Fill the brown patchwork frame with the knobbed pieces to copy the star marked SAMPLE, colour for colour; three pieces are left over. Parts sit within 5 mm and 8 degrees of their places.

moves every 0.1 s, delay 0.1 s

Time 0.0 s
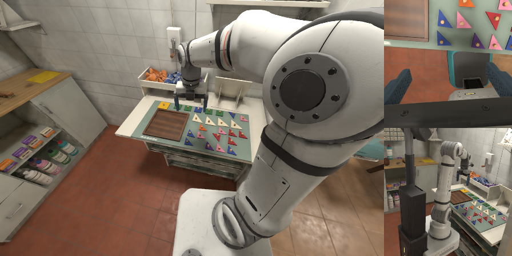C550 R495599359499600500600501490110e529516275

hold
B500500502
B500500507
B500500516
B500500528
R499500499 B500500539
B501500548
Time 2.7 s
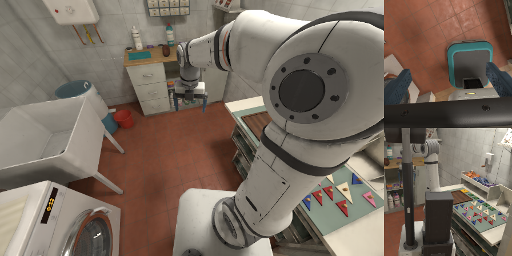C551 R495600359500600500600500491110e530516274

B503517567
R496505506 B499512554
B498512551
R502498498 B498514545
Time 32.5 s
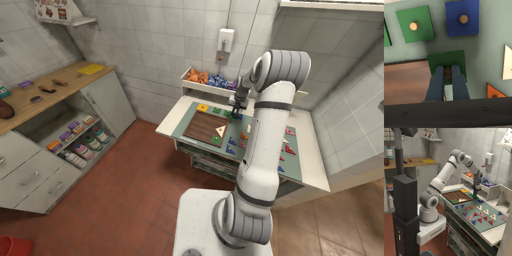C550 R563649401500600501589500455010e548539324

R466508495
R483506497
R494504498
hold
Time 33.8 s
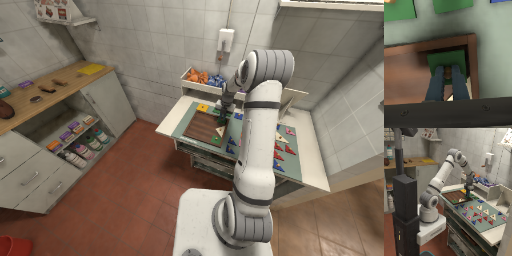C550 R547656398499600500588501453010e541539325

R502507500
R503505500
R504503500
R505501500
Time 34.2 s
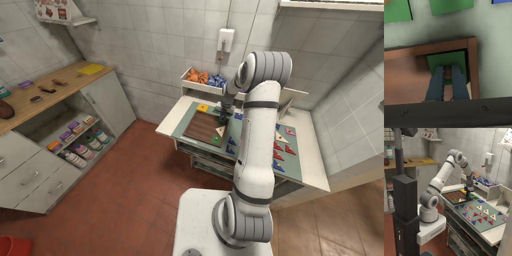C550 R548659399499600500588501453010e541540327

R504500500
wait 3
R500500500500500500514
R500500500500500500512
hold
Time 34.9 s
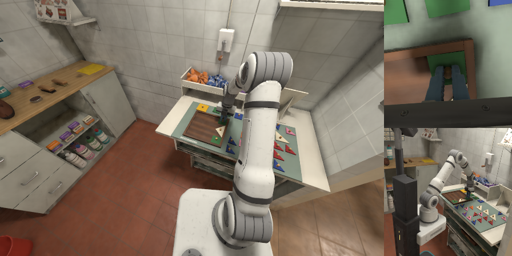C550 R550659399499600500588501453010e542541327

hold
hold
hold
R500493500
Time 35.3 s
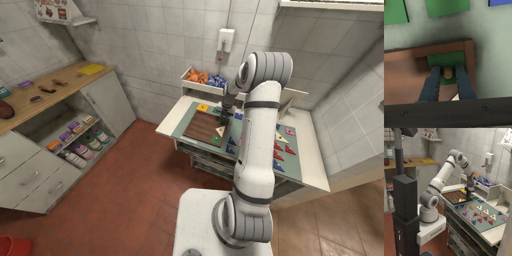C550 R550659399499600500588501453022e542541327

R501482499
R504477497
R509480495501502500500
R520488491500504500507
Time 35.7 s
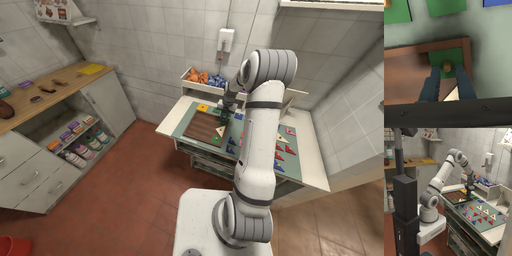C550 R550653398499600500588501453022e542538324

R533494486500506500500
R544499481500508500500
R552501477500510500500
R556502475500510500500
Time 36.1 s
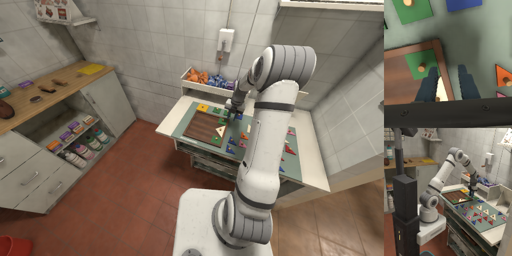C550 R563650392499600501584501446029e548535319

R556504474500510499500
R549505477499509499500
R538505483499507500500
R525505489500505500500
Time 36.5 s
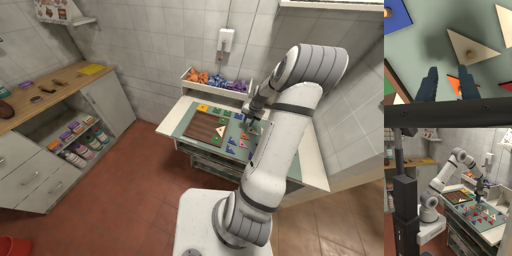C550 R583651383500600501576501435029e558534315

R513504494500503499500
R504502498
R501501500
hold
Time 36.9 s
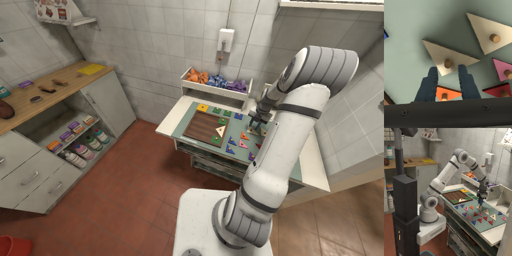C550 R593653379500600501572501431029e562535314

hold
hold
R500507500
R500514500
R500516500
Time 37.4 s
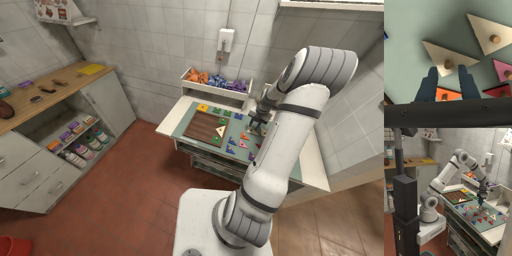C550 R593654379500600501572500431029e562535315

R499514500
R500510500
R500505500
hold
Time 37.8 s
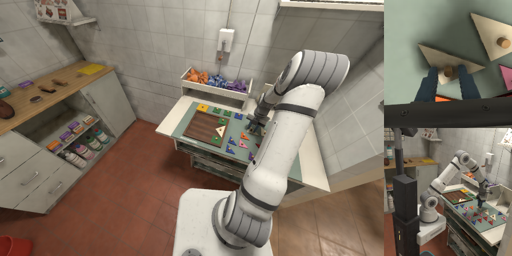C550 R593660379500600500572500431029e563538318

R500500500
R500500500500500500471
hold
R500500500
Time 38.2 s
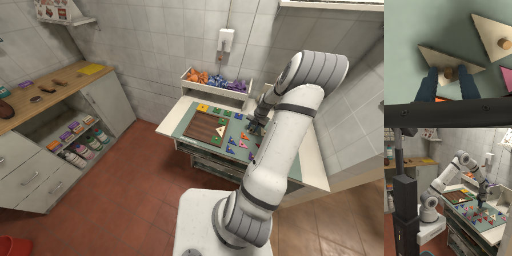C550 R593661379500600501572500431029e563538318

hold
hold
hold
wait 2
R500482500
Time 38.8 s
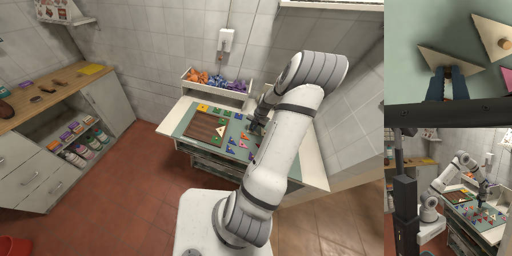C550 R593661379500600501572500431011e563538318

R498465501
R492462503500498500500
R484473507500494500500
R470486514500488500500
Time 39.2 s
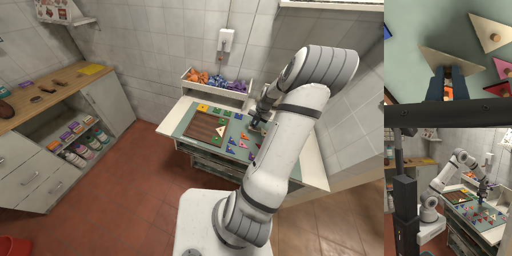C550 R592650380500600501573501431011e560533313

R455495520500483500500
R441501525500479500500
R433502529500477501500
R430502530500476501500
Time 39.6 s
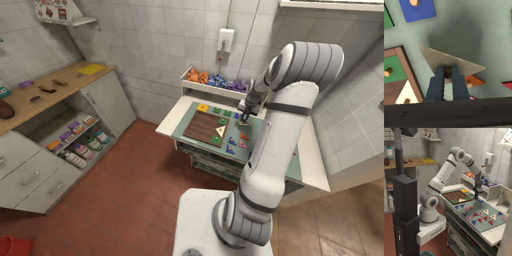C550 R574647388500600501587500450011e552533315

R431504530500475501500
R435507529500476500500
R441509526500479500500
R454510520500483501500
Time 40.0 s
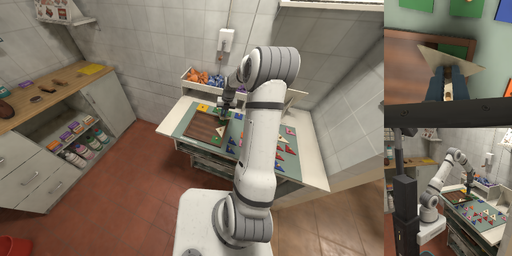C550 R545648401500600500599500484011e539537324

R469510514501488501500
R485507507501494501500
R495504503
R499502500
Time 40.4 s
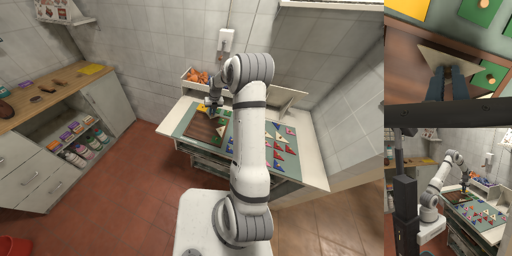C550 R530652407500600500600500502011e533542329

hold
hold
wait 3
R501500500
hold
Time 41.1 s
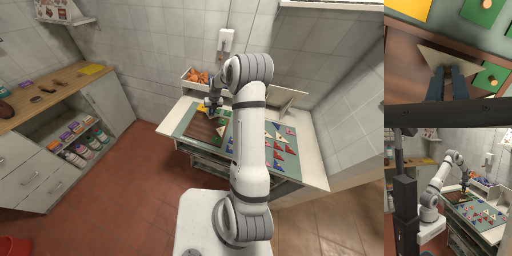C550 R530653407499600500600501502011e533542329

hold
hold
R500505500
R500511500500499500500
R500513501
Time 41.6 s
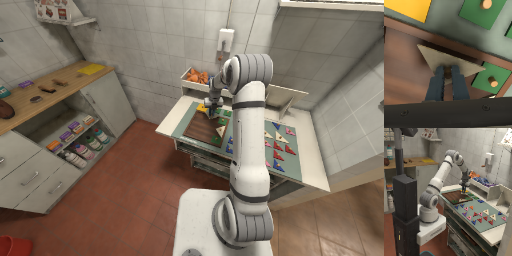C550 R530655407499600500600501502011e533543330

R500511501
R501507501
R502505500
R502503501
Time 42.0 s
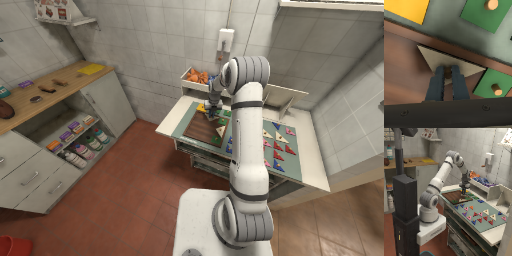C550 R531659408499600500600501503011e533545332

R502502502
R502500502
hold
hold
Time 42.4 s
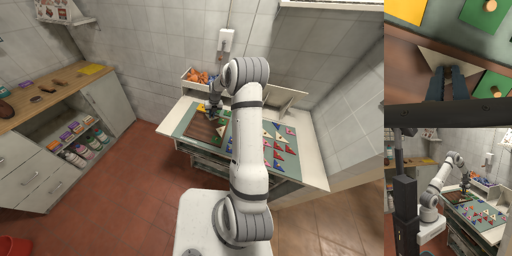C550 R531659408499600500600501503011e533546333

R500500500500500500500
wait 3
R500500500500500500514
R500500500500500500512
hold
hold
R500499500
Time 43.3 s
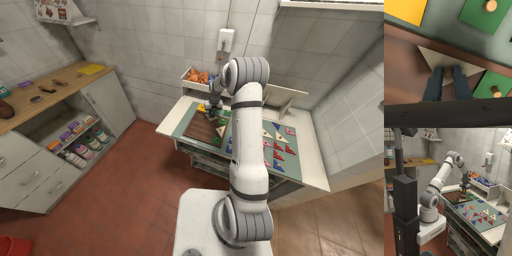C550 R531659408499600500600501503020e533546333

R500491500
R501482500
R504481505500503500500
R508486513500508500507
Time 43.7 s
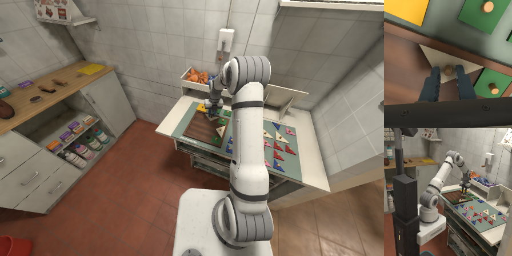C550 R531656408499600500600501503023e533544331

R516494527500516500500
R524499538500523500500
R526503540500524500500
R523504535500521500500
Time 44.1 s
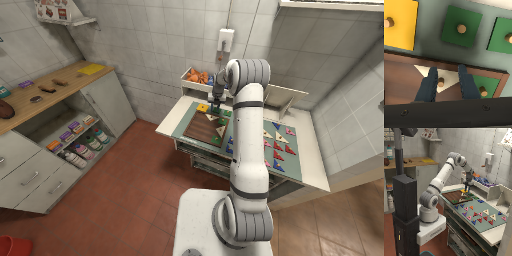C550 R538652419499600500598501481030e537550336

R514502523501514500500
R507501511501507499500
R502500503
R500500501500501500500
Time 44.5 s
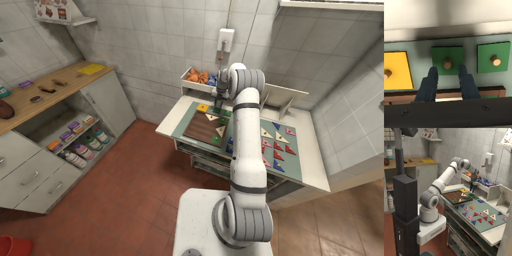C550 R545653429500600500592501460030e540559343

hold
hold
R499507499
R499515499
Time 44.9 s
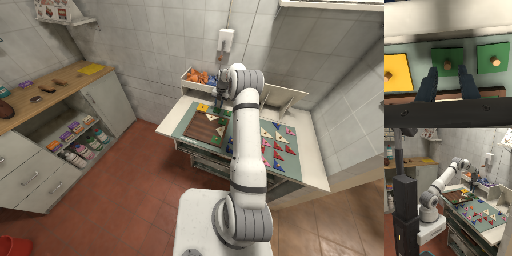C550 R545653429500600500591501459030e540559343

R499518499
R499514500
R500508500
R500504499
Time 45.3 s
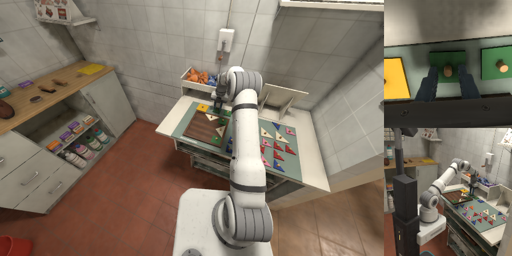C550 R545660429500600500591501459030e540561345

R500502499
hold
R500500500500500500471
hold
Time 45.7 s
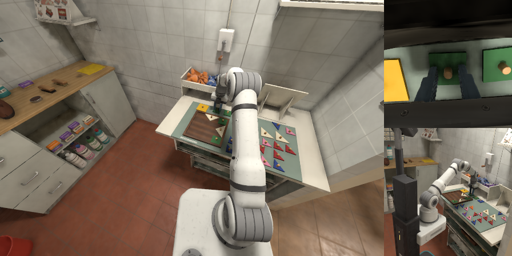C550 R545661429500600500591501459030e540562345

hold
hold
hold
hold
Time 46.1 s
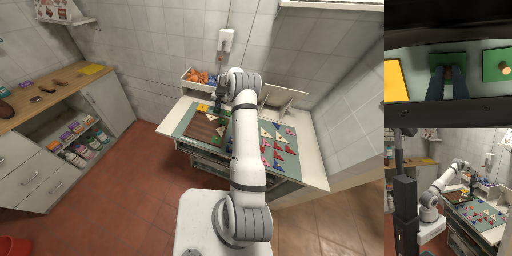C550 R545661429500600500591501459011e540562345

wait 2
R500484499
R499469499
R493466496500499500500
R484476492
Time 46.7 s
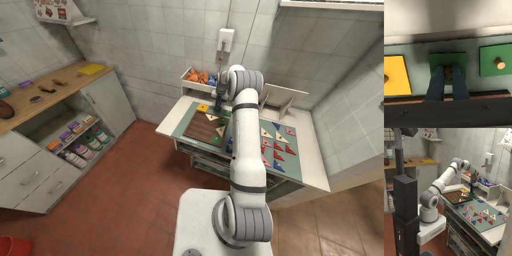C550 R545657429500600500591501459010e540559343

R470488486500498500500
R456498479500498500500
R445505474500498500500
R443507474500497500500
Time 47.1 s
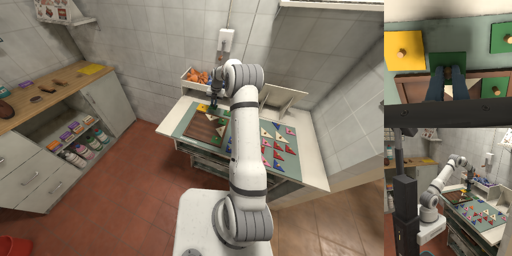C550 R532649423500600501592501461010e534552338

R455507478
R471507484
R486505492500499501500
R495504498
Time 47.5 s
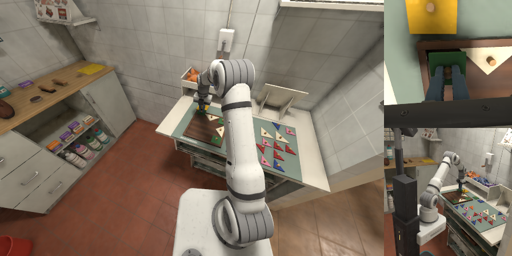C550 R513652414500600501593500464010e524547334

hold
hold
hold
hold
R500505499
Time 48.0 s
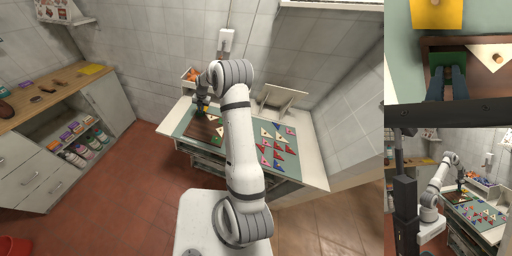C550 R512653414499600501594501465010e524548334

R500511499
R500513499500501500500
R500511500
R500508501
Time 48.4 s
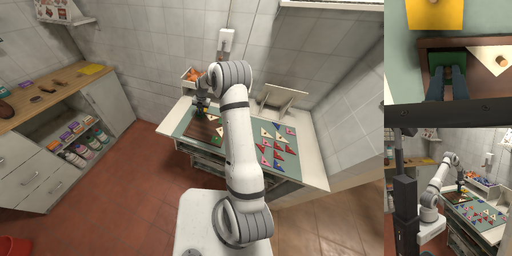C550 R512657413499600501593501464010e524549335

R499506502
R499503504
R499501505
hold
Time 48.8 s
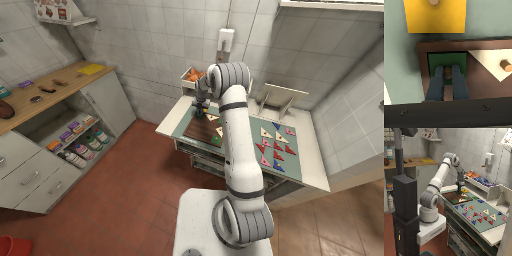C550 R512659415499600501593501464010e523551336

R500500501
hold
hold
R500500500500500500514
R500500500500500500512
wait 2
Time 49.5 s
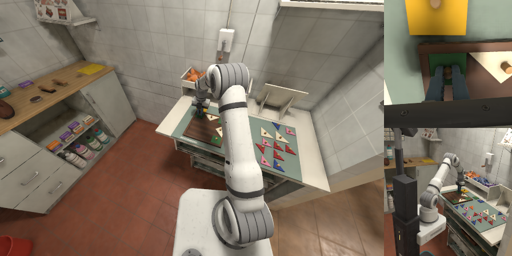C550 R512660415499600501593501464011e523551337

R500500500
hold
R500493500
R500480500
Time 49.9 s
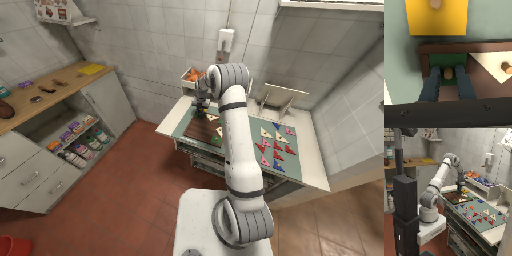C550 R511660415499600501593501464022e523551337

R504473498500501500500
R510476495500503500500
R522485491500508500507
R535493486500513500500
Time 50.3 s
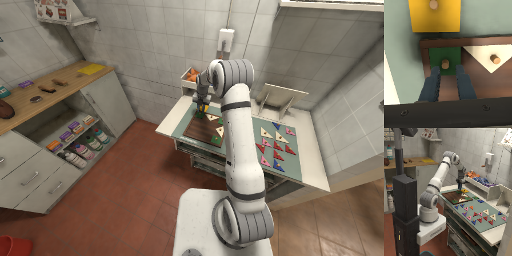C550 R513651415499600501593501462022e525547333

R549497480500517500500
R559499477499521500500
R564499474499523500500
R564500472500523500500
